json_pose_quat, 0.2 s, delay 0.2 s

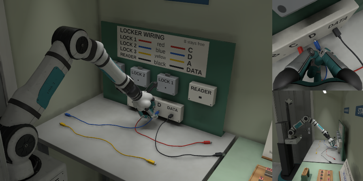R 798 -76 64, 60 -30 -74, -80 -17 -58, 32, tips 0 20 122, -21 6 82, 15 21 147, -15 21 147, 11 13 101. Base. Camera -394 -711 788, 77 48 -41, 53 -85 1
{"arm": {"position": [0.798, -0.076, 0.064], "rotation": [0.103, -0.684, 0.634, -0.345], "gripper": 0.032, "thumb": [0.000, 0.020, 0.122], "index": [-0.021, 0.006, 0.082], "middle": [0.015, 0.021, 0.147], "ring": [-0.015, 0.021, 0.147], "little": [0.011, 0.013, 0.101]}, "base": [0.000, 0.000, 0.000]}

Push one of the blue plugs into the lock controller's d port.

{"arm": {"position": [0.796, -0.077, 0.056], "gripper": 0.037, "thumb": [0.000, 0.027, 0.108], "index": [-0.020, 0.006, 0.092], "little": [0.018, 0.009, 0.094]}}
